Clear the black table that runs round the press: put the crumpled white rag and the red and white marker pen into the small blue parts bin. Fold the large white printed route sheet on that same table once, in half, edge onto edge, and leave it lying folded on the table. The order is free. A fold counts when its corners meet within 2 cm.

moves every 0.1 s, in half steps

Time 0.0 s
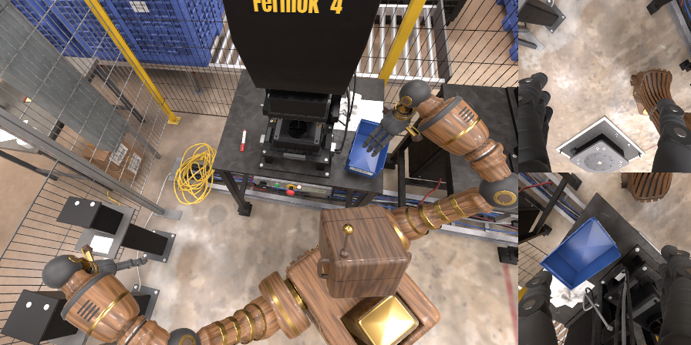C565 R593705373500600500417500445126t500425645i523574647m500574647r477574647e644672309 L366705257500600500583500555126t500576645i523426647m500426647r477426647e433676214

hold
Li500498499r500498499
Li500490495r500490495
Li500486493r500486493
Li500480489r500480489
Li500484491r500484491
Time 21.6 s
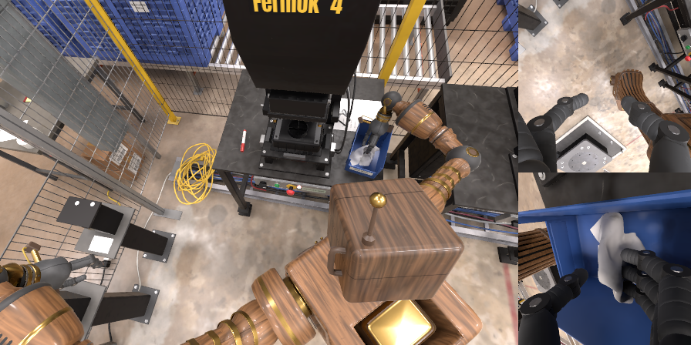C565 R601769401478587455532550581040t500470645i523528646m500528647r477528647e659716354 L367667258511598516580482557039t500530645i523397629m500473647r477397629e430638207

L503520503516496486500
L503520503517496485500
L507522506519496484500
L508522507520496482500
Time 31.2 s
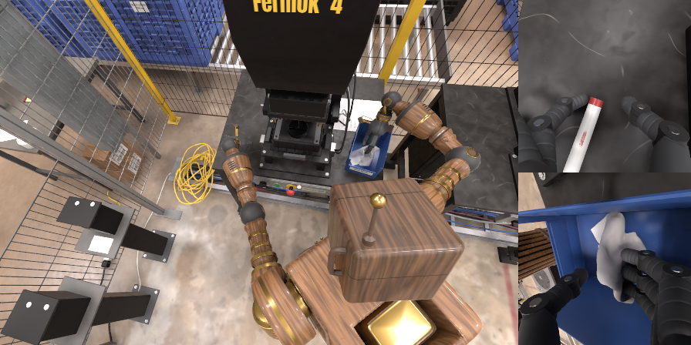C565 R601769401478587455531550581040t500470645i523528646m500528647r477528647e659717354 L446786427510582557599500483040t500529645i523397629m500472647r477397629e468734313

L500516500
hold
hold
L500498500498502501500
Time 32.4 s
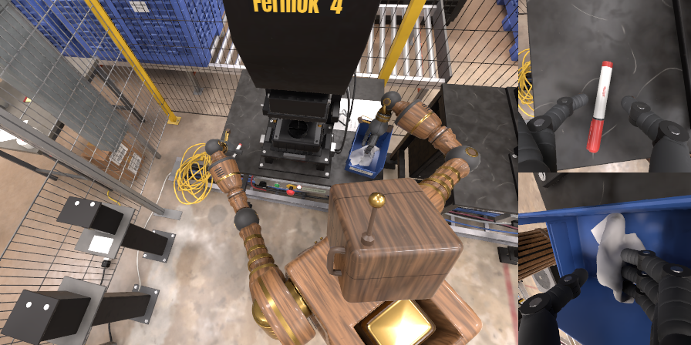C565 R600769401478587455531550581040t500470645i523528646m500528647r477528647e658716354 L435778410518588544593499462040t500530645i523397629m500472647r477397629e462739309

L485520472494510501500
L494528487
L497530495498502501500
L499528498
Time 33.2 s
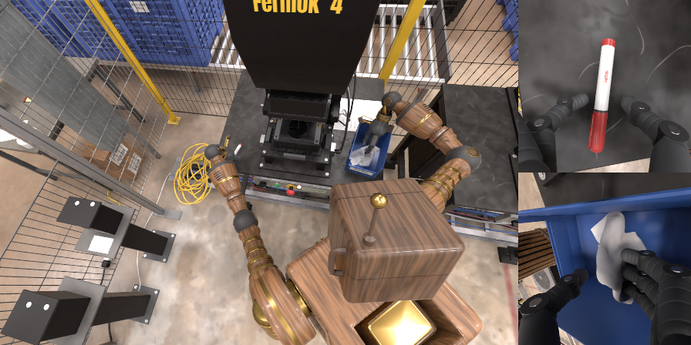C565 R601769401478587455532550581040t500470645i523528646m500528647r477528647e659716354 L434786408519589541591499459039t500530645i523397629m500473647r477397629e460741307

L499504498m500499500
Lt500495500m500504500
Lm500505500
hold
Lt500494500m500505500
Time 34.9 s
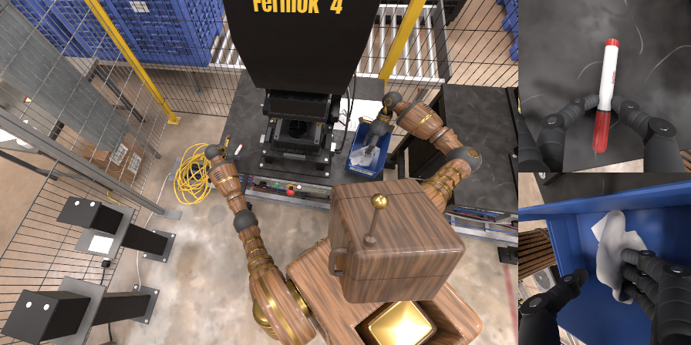C565 R601769400478587455532550581040t500470645i523528646m500528647r477528647e659716354 L434786408520589541591499459012t500516645i523400631m500487647r477400631e460741307

L497506499i500506505m500520491r500506505
Lt500487495i500506505r500506505
Li500507505r500507505
Li500507504r500507504
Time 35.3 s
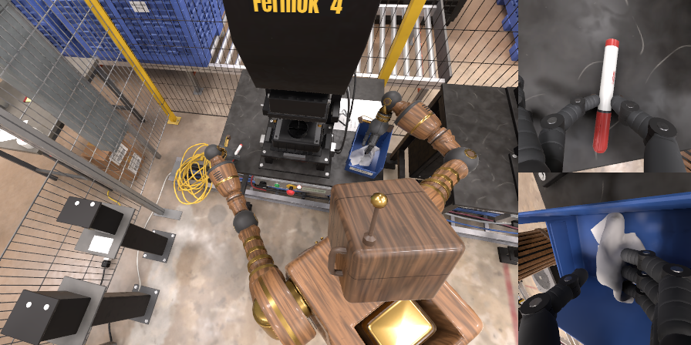C565 R601769401478587455531550581040t500470645i523528646m500528647r477528647e658719354 L434786408520589541591499459011t500516645i523407637m500487646r477407637e460741307

Li500507504r500507504
R501500497 Li500507504r500507504
Li500507504r500507504
Li500507504
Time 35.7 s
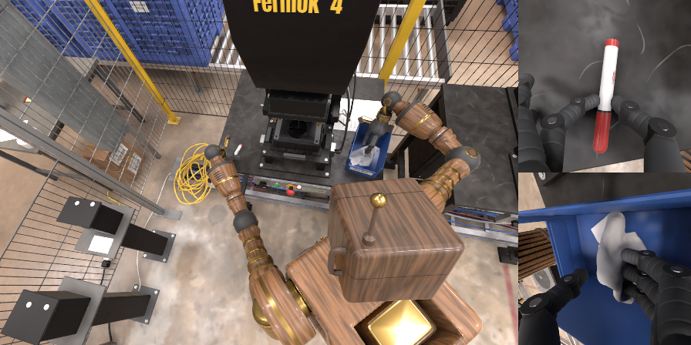C565 R601769401478586455532550581040t500470645i523528646m500528647r477528647e658717354 L434786408519589541591499459011t500516645i523415642m500488646r477411639e460742307

Li500507503r500507504
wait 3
Lt500489496m500516493r500507504
Lt500491497m500513495
Lt500492498m500511496
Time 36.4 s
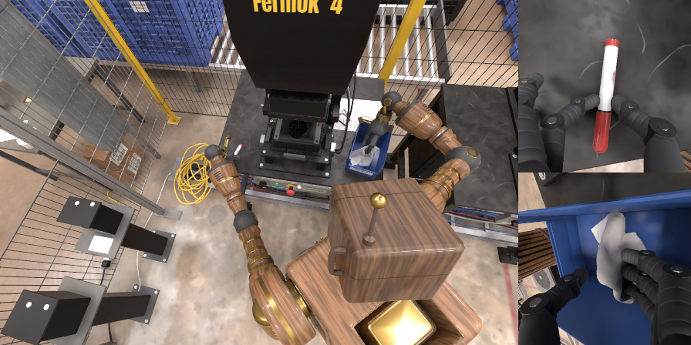C565 R601769401478587455531550581040t500470645i523528646m500528647r477528647e658717354 L434786408519589541591500459011t500516645i523422645m500487646r477413640e460742307

Lt500493498m500510496r500507504
Lt500494498m500510496
Li500499500m500509497r500507504
Lt500495498i500497499
Li500496499m500508497r500505503
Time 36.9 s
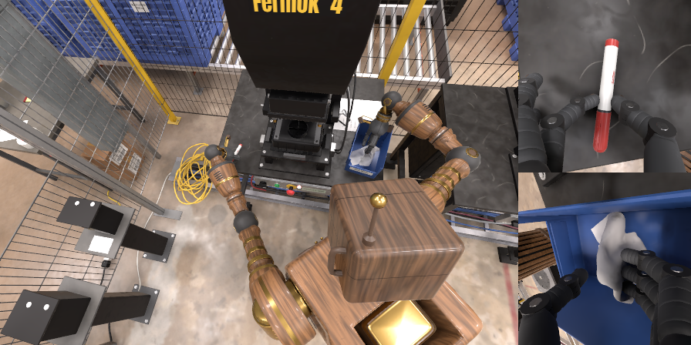C565 R601769401478587455531550581040t500470645i523528646m500528647r477528647e658717354 L434786408519589541591500459012t500516645i523421644m500487647r477413641e460742307

Lt500496499i500498499m500506498r500503502
L502504499499500498500t500499499i500501500m500502499r500501501
L500502500500500500500t500501500i500503501m500499500r500501500
Lt500502500m500498500
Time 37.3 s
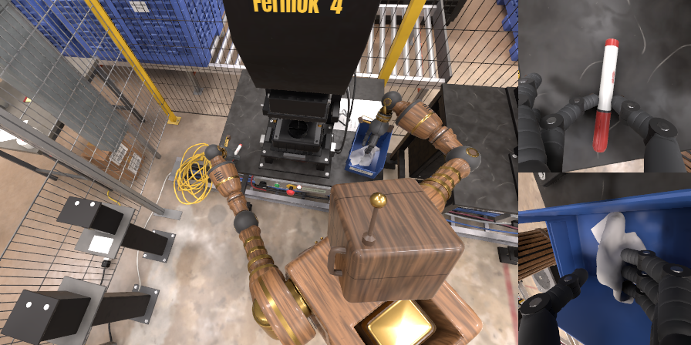C565 R601769401478587455532550581040t500470645i523528646m500528647r477528647e659716354 L434786408518589542591501459014t500517645i523421644m500485647r477413641e461742307

R500500500 L500500500t500504500m500497500r500501500
L501496502494500501500t500505500m500496500
L503494503489500505500t500514500i500489494m500488500r500495497
L505490502486500509500t500512500i500483490r500487492
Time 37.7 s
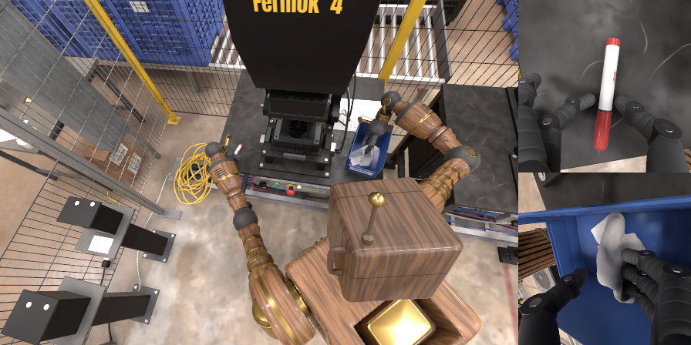C565 R600769401478586455531550581040t500470645i523528646m500528647r477528647e658717354 L434785408516592537591501459028t500524645i523417642m500479647r477411639e461739308

L505486502486498509500t500508500i500484490r500486491
R500498500 L503486503488498508500i500486490r500490492
R500500500 L503492503492500506500
L502496504495500503500i500494496r500497497
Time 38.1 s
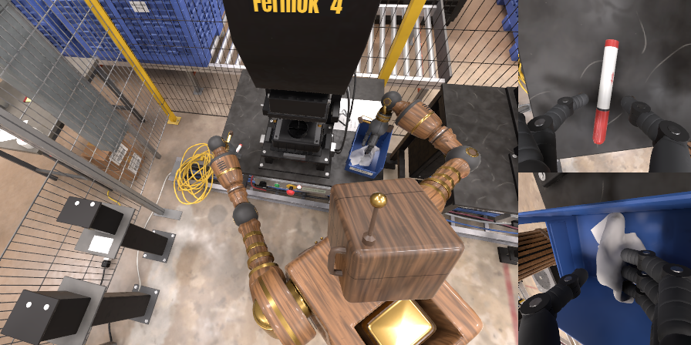C565 R601769401478587455532550581040t500470645i523528646m500528647r477528647e658716354 L434783408511595529591502460039t500530645i523401632m500473647r477399631e461732312

Li500496497
hold
L501500497
L498500496i500498498
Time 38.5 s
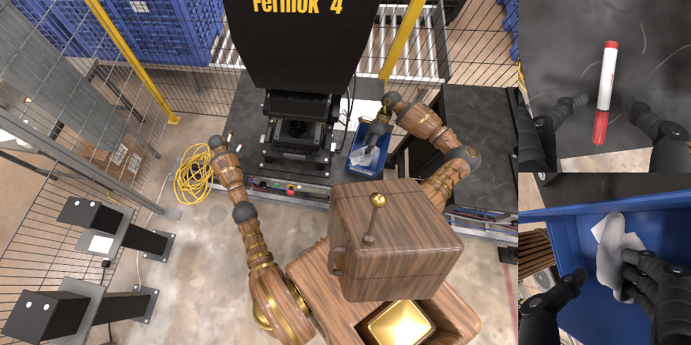C565 R601769401478586455532550581040t500470645i523528646m500528647r477528647e659716354 L435783408511595529592502460040t500530645i523400632m500473647r477398629e461731313

hold
hold
Lm500499500
L502498499t500507502m500493501
Lt500522504m500478503
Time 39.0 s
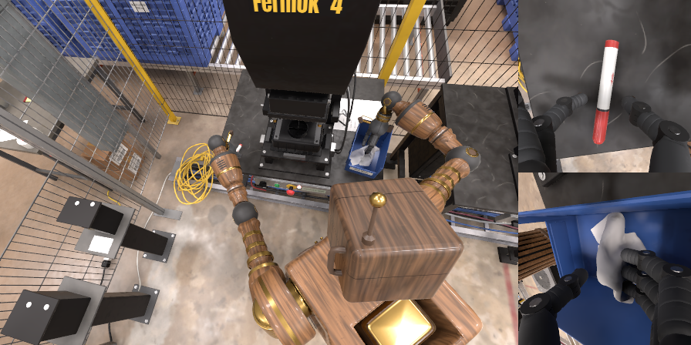C565 R601769401478586455532550581040t500470645i523528646m500528647r477528647e659717354 L434783408511595529592502460045t500532646i523399631m500469648r477398629e461731313

Lt500537503m500463502
Lt500537500m500462499
Lt500531496m500472496
Lt500517495
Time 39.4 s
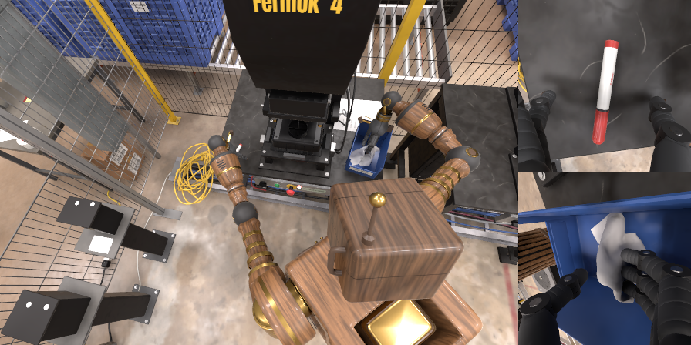C565 R600769401478586455531550581040t500470645i523528646m500528647r477528647e658717354 L434783408511595529592502460123t500570648i523399631m500430648r477398629e461731313

Lt500509496
Lt500504498
Lt500498499i500498498m500504500
Lt500489500m500512500
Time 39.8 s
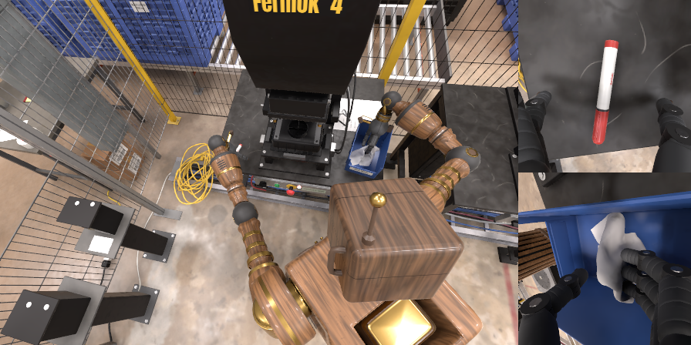C565 R600769401478586455531550581040t500470645i523528646m500528647r477528647e658717354 L434783408511595529592502460126t500573645i523399631m500429647r477398629e461731312

Lt500488500m500512500
Lt500489499i500498498m500511499
Lt500492499m500511499
Lt500494500m500511500
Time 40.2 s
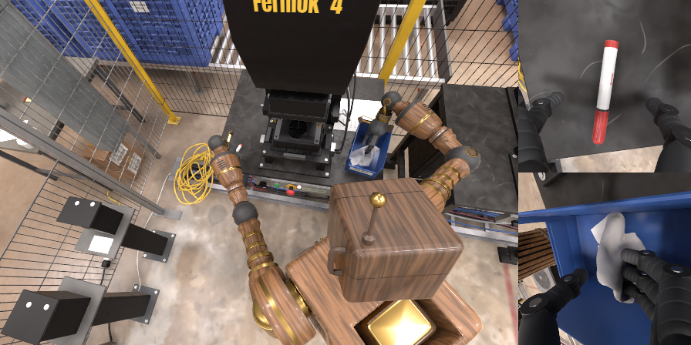C565 R601769401478586455531550581040t500470645i523528646m500528647r477528647e658717354 L434783408511595529592502460098t500560645i523400632m500444646r477398629e461731312

Lt500495500m500513500
Lt500494500m500513497
Lt500493500m500512493
Lt500492499m500513486
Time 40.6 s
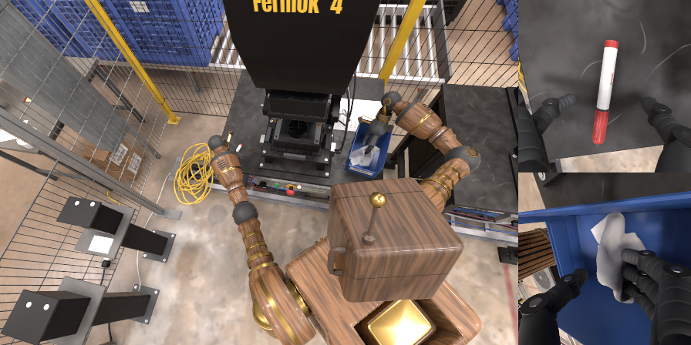C565 R601769401478586455532550581040t500470645i523528646m500528647r477528647e658717354 L434783408511595529592502460077t500554645i523400632m500460642r477398629e461731312

Lt500491500m500512487
Lt500491497m500511490
Lt500490494m500511496
Lt500490491
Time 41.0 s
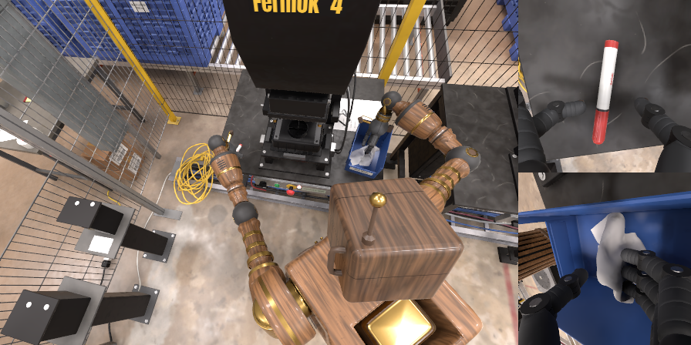C565 R601769401478586455532550581040t500470645i523528646m500528647r477528647e658717354 L434783408511595529592502460052t500543642i523400632m500474631r477398629e461731312

Lt500490488
Lt500488488m500503500
Lt500490492
Lt500492496
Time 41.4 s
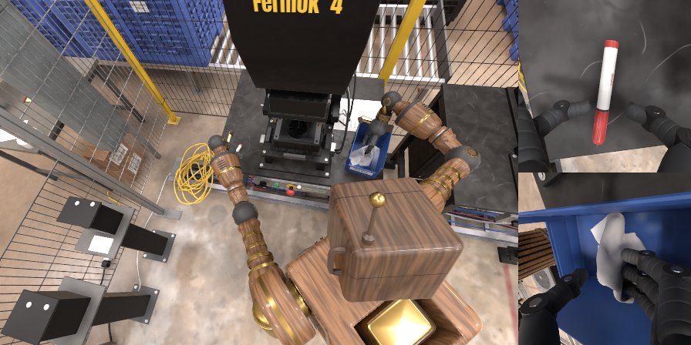C565 R600769401478586455532550581040t500470645i523528646m500528647r477528647e659717354 L434783408511595529592502460035t500530629i523400632m500478631r477398629e461731312

Lt500494499
Lt500494500
Li500496497
hold
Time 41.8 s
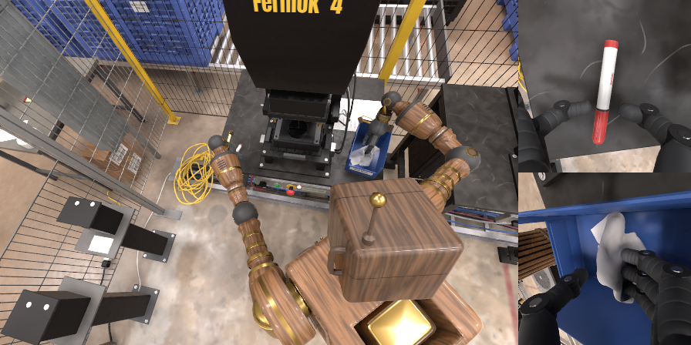C565 R601769401478586455531550581040t500470645i523528646m500528647r477528647e659717354 L434783408511595529592502460029t500525629i523399630m500478630r477398629e461731312

Li500498498
hold
hold
L500514500501500502500
L498528501502500504500
